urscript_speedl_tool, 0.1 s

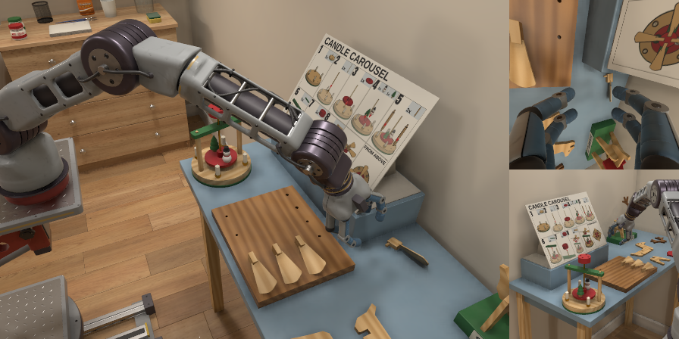R 224 594 568, 46 87 15, 70 -46 54, 54, tips 18 -35 147, 18 35 147, -18 35 147, -18 -35 147. Base. Camera 727, 0 62 79, 100 0 0

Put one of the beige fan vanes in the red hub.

speedl(in_tool([-0.155, -0.010, 0.073, -0.10, 0.01, -0.05]), a=5)
rq_move(145)
set_thumb([0.000, 0.000, 0.000])
set_index([0.000, 0.000, 0.000])
set_middle([0.000, 0.000, 0.000])
set_ring([0.000, 0.000, 0.000])
set_base([0.000, 0.000, 0.00])
